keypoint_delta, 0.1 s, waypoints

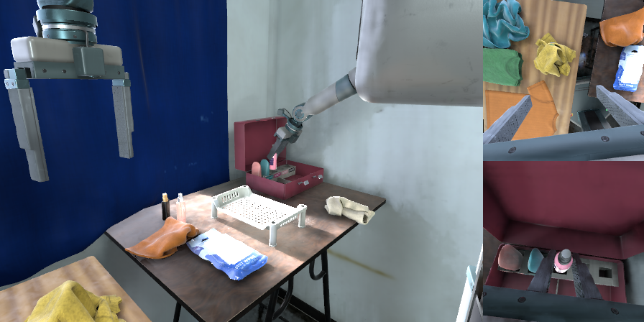R 147 340 1304, -41 82 40, 70 1 72, 32. L -233 119 426, 0 100 0, 49 0 87, 128. Base. Camera 461, 0 27 96, 100 -1 0

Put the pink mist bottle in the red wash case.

R500504499503499505496499498 L501499500499501501499501500 B500500500
